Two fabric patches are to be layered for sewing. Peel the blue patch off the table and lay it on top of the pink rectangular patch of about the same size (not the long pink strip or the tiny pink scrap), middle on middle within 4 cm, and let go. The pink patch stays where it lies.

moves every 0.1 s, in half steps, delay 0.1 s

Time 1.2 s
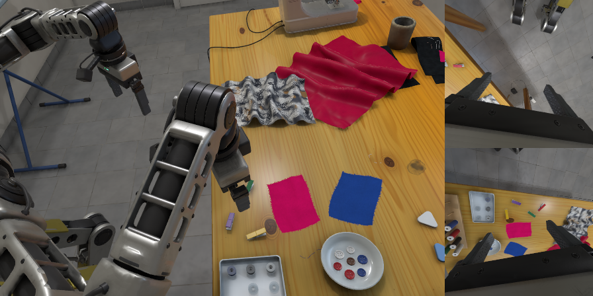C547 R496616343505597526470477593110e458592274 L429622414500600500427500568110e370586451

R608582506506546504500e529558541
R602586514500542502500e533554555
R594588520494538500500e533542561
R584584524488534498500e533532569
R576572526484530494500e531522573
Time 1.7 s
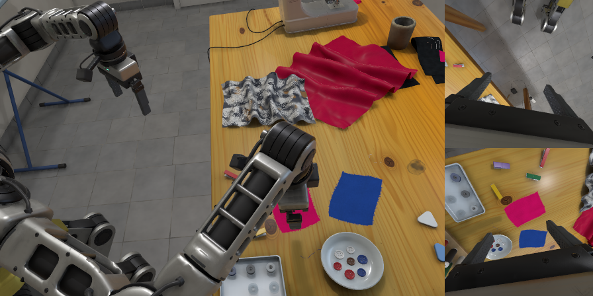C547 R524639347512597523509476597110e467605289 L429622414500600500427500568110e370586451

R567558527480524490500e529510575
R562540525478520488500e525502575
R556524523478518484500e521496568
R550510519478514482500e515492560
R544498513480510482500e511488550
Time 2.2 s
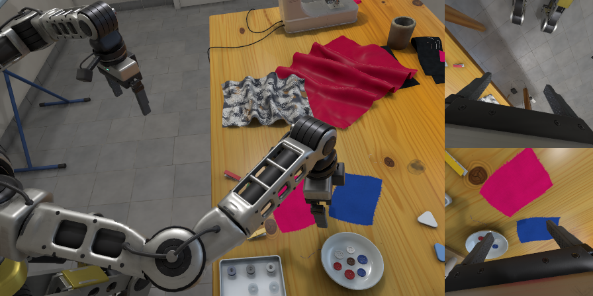C547 R541651354524597501527492596110e473606309 L429622414500600500427500568110e370586451

R538490511484508484500e507486542
R530488507488508488500e503486532
R520490504492504490500
R510494502
R502498500498500498500
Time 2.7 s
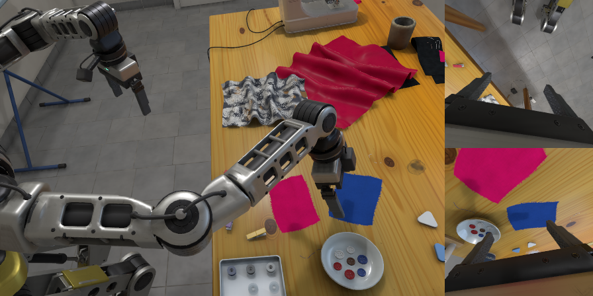C547 R549649356535593488532500595110e474603317 L429622414500600500427500568110e370586451

hold
hold
hold
R506510498500500500460
R512522494500500500460
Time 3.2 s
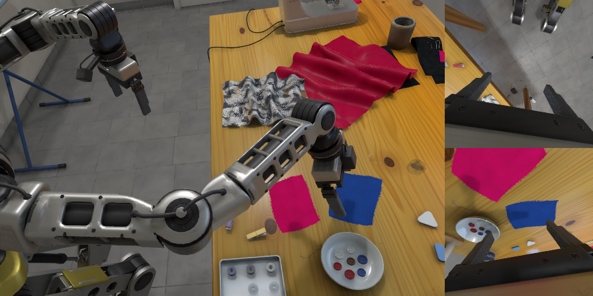C547 R549649356536593487532500595110e474603317 L429622414500600500427500568110e370586451

R516534492500500500460
R520538490500500500470
R520540490
R520542492
R518536492
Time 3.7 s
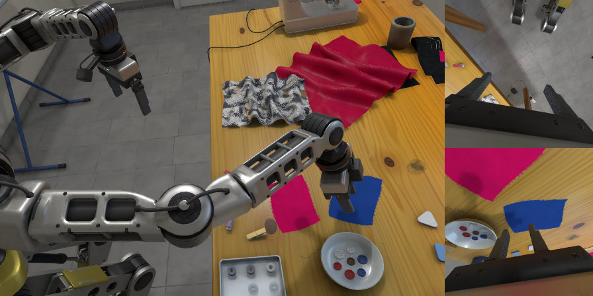C547 R554658354535593487533501595040e474606322 L429622414500600500427500568110e370586451

R516528494
R512520496
R508514498
R506510498
R504506500
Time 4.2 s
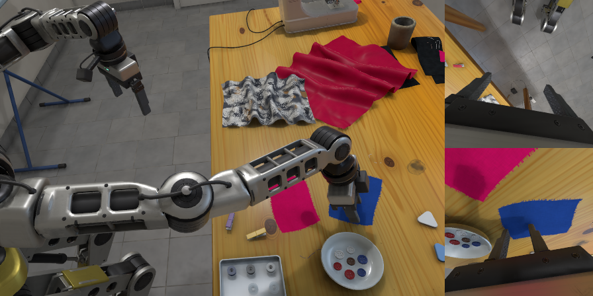C547 R558665352535593487533501595040e473607329 L429622414500600500427500568110e370586451

R502504500
R502504498
hold
hold
R500504500500500500490
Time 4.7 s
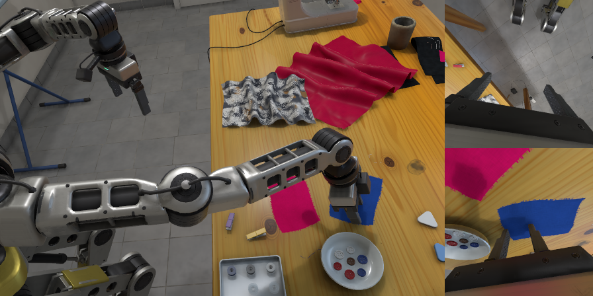C547 R558666352536593487532500595040e473607331 L429622414500600500427500568110e370586451

hold
hold
hold
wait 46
R500504498500500500490
hold
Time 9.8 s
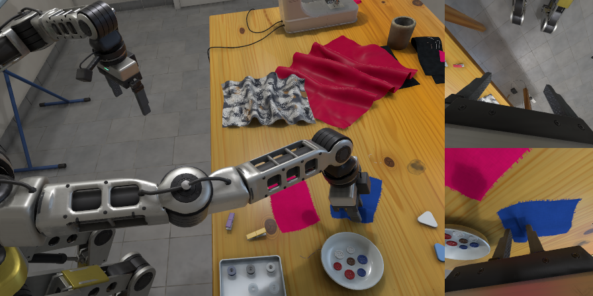C547 R558666352536593488532500595030e473607331 L429622414500600500427500568110e370586451

hold
hold
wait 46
R500504500500500502490
hold
hold
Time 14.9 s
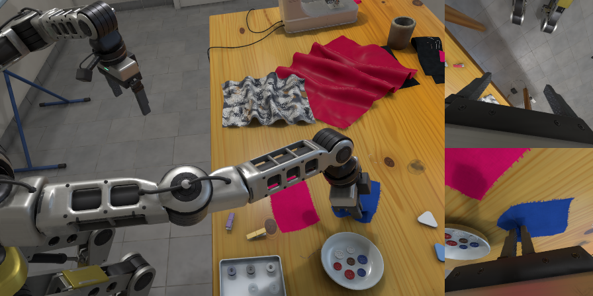C547 R558666352535593488532500595010e473607331 L429622414500600500427500568110e370586451

hold
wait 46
R498504500500500500495
R498504500500500500495
hold
R500504500
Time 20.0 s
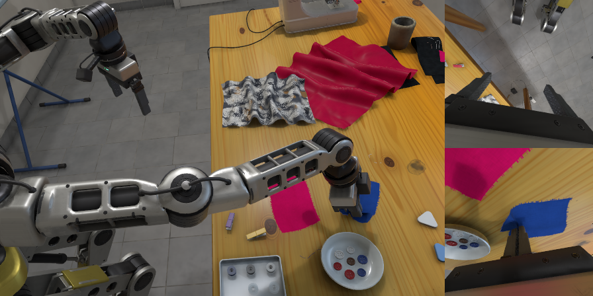C547 R558666352536593488532500595003e473607331 L429622414500600500427500568110e370586451

hold
hold
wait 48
R500498500
R498492500
R500482502
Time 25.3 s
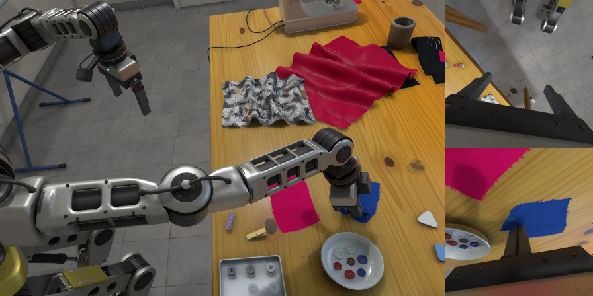C547 R558665352535593488532500595003e473607330 L429622414500600500427500568110e370586451

R500474502
R500468504
R500466504
R500462508
R500458510
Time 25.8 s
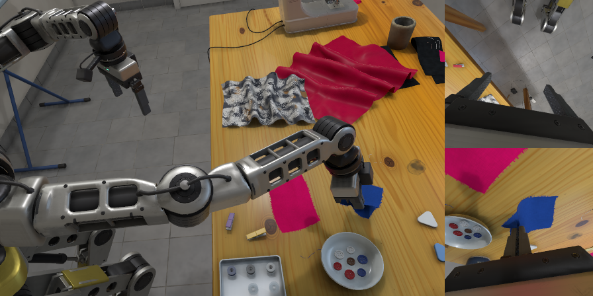C547 R558658353535593488532500595003e473604329 L429622414500600500427500568110e370586451

R500454510
R500450512
R498450512
R496452512
R494454512
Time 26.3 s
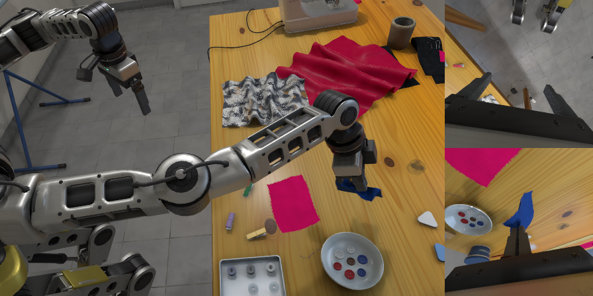C547 R558644356535593488532500595003e474598331 L429622414500600500427500568110e370586451

R492456510
R492462508
R494470506
R496484504
hold
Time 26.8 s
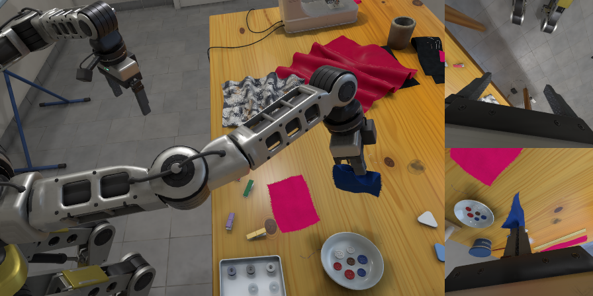C547 R556634359535593488532500595003e474593330 L429622414500600500427500568110e370586451

hold
hold
hold
hold
hold
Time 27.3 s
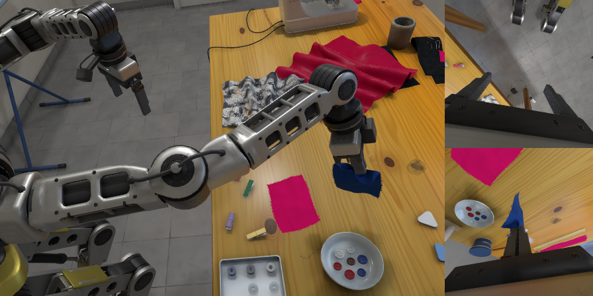C547 R556634359535593488532500595003e474593330 L429622414500600500427500568110e370586451

hold
hold
hold
hold
hold
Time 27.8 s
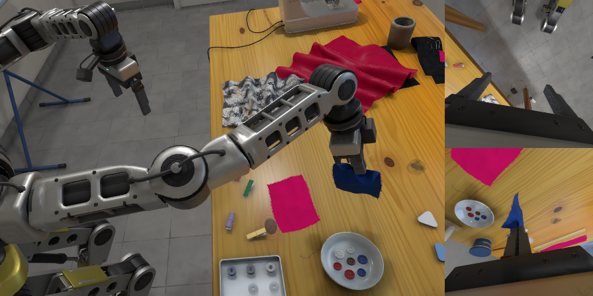C547 R556634359535593488532500595003e474593330 L429622414500600500427500568110e370586451

R496500502
R490500506500496500500
R484502512500492500500
R478504518500488500500
R470504523500482500500
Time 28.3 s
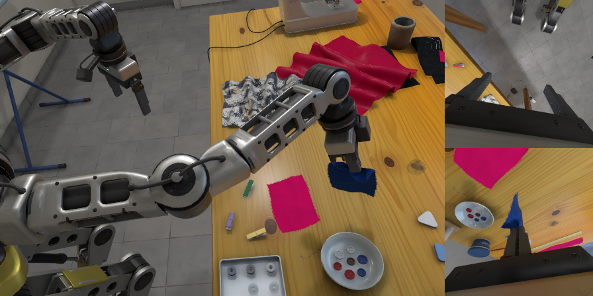C547 R552635361536593490527500596003e475595326 L429622414500600500427500568110e370586451

R461506527500480500500
R455508531500478500500
R453506535500476500500
R449508537500474502500
R447508539500472502500
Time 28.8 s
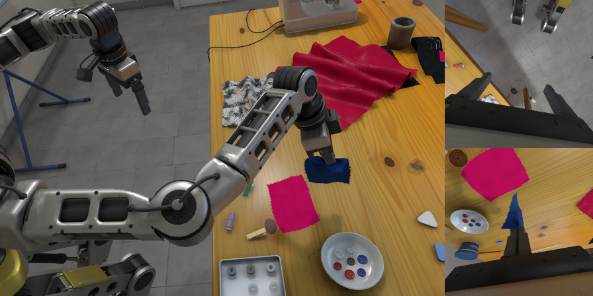C547 R540636370538592498505500600003e474599316 L429622414500600500427500568110e370586451

R449508537500472502500
R451506535500474500500
R455508533500478500500
R459508531500480502500
R467506525500482502500
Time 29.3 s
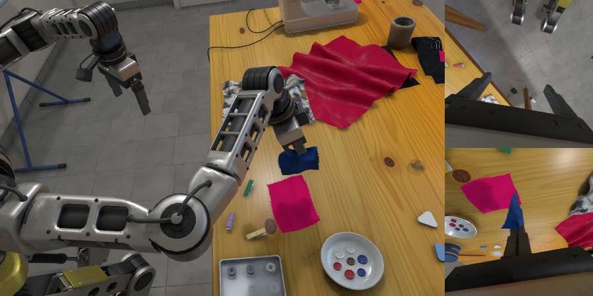C547 R528638379537593505484501599003e474600313 L429622414500600500427500568110e370586451

R474504519502484500500
R480504514502490500500
R488502508500494500500
R494500504
R498500502
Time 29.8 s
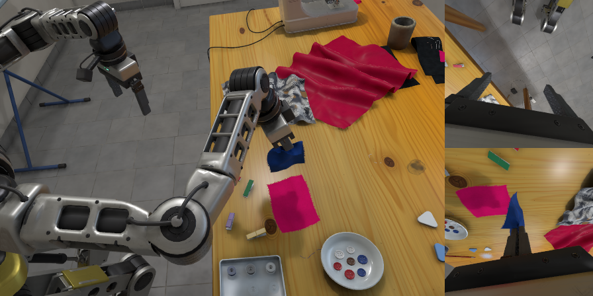C547 R522639383537593510473500596003e474601312 L429622414500600500427500568110e370586451

hold
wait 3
R502506494
R502510490
R502514486
R500516484
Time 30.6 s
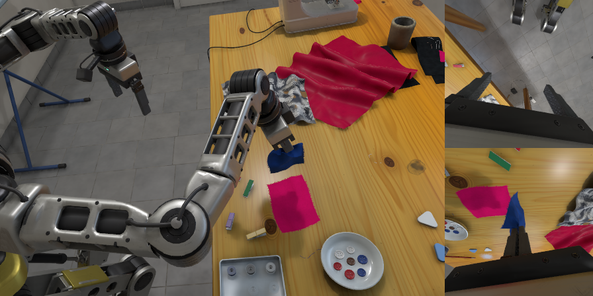C547 R522640382537593510473500596003e473602311 L429622414500600500427500568110e370586451

R502518484
R502518482
R502516482
R502518480
R502520478
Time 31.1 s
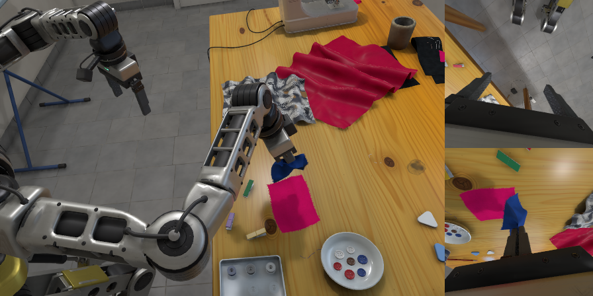C547 R523645377537593510473500596003e473603307 L429622414500600500427500568110e370586451

R502520478
R504520476
R504522476
R502524476
R502526476
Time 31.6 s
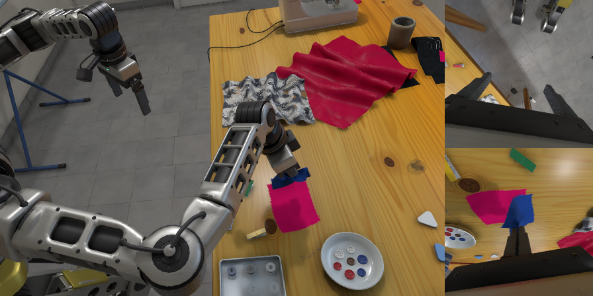C547 R524650371537593510473500596003e471604301 L429622414500600500427500568110e370586451

R504524476
R504524476
R502524476
R502524476
R504520478
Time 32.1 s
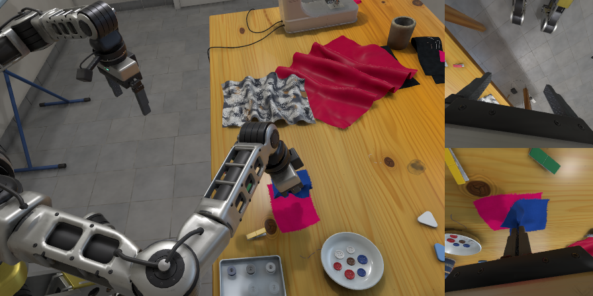C547 R525658364536593510473500596003e469604295 L429622414500600500427500568110e370586451

R504520480
R502518482
R502516484
R500514486
R500512488
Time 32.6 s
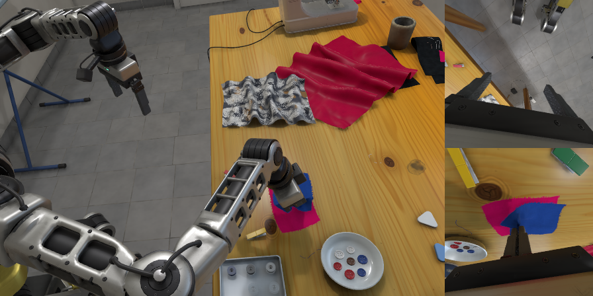C547 R526663359537593510473500596003e468604292 L429622414500600500427500568110e370586451

R502508492
R502504494
R500502496
hold
hold
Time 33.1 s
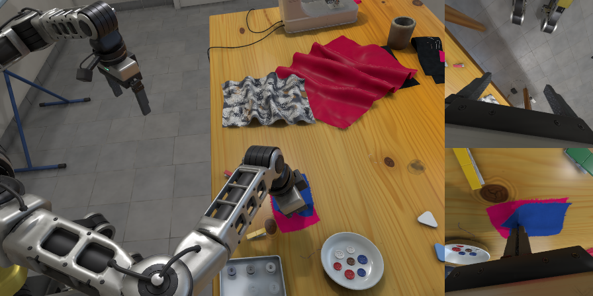C547 R526664357536593510473500596003e468604291 L429622414500600500427500568110e370586451

R500500494500500500511
R502500488500500500521
R502500488
R502500490500500500510
R502500490
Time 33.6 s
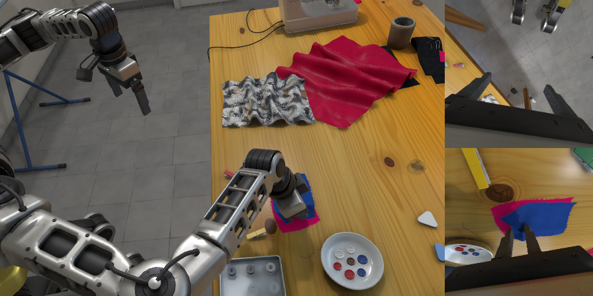C547 R526665355536593510473500596034e467604290 L429622414500600500427500568110e370586451

R502500488500500500510
R500500488
R500500490500500500509
R502500490
R502500490
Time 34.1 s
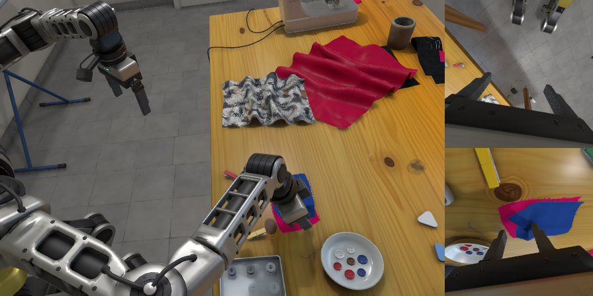C547 R527665352537593510473500596053e466603288 L429622414500600500427500568110e370586451

hold
hold
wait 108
R496492498
R494482498
R490470496
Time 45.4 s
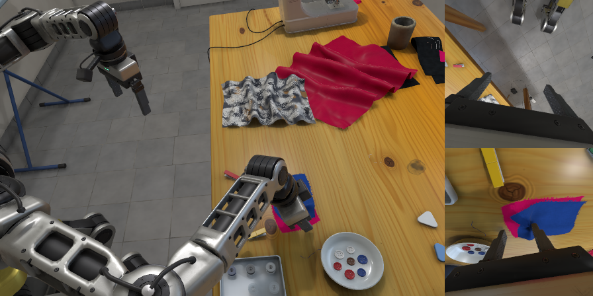C547 R527664351536593510473500596053e466602287 L429622414500600500427500568110e370586451

R484460496500500500519
R480448496
R476438494500500500529
R472430493
R470424491500500502516
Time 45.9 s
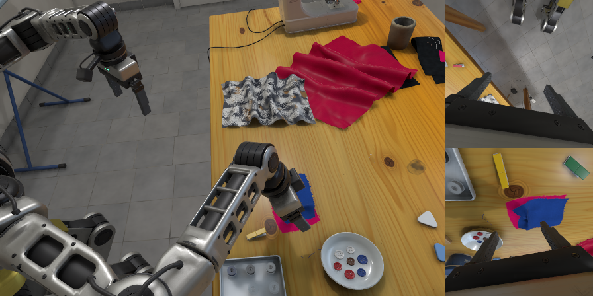C547 R521650349537592510473500596094e463597281 L429622414500600500427500568110e370586451

R470424491
R472428493
R476436494500500500500
R480446496
R486462496
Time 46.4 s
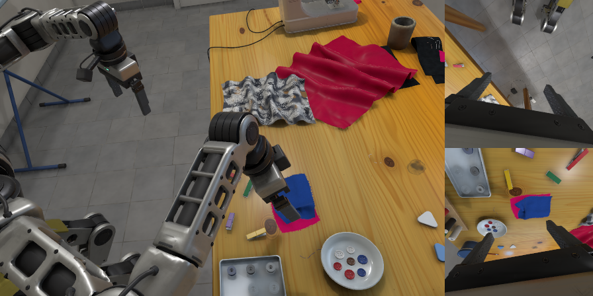C547 R514630347536593510473500596110e461594278 L429622414500600500427500568110e370586451

R490474496
R494486498
hold
hold
hold
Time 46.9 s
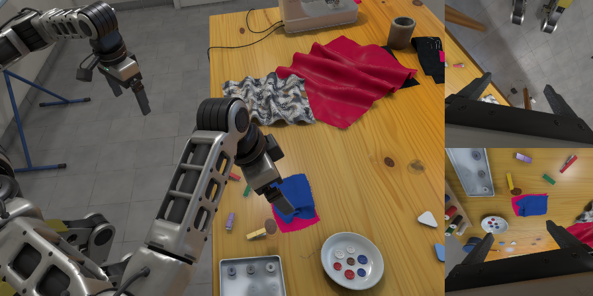C547 R512625346536593510473500596110e461594278 L429622414500600500427500568110e370586451

hold
hold
hold
hold
hold
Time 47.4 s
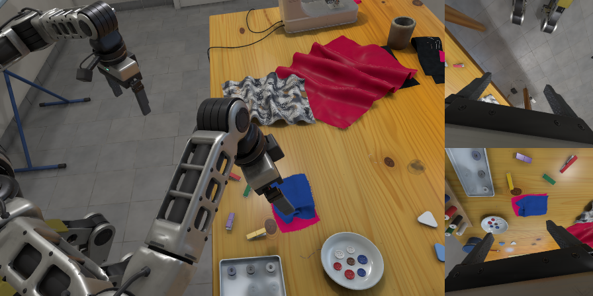C547 R512625346536593510473500596110e461594278 L429622414500600500427500568110e370586451

hold
hold
hold
hold
hold
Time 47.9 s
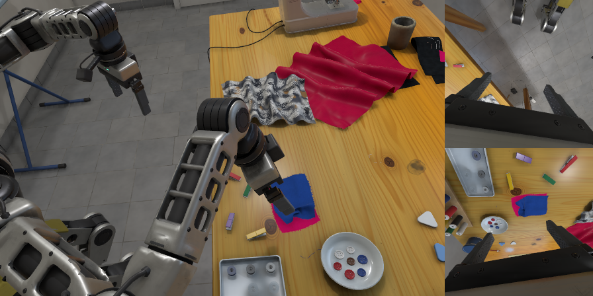C547 R512625346536593510473500596110e461594278 L429622414500600500427500568110e370586451

done
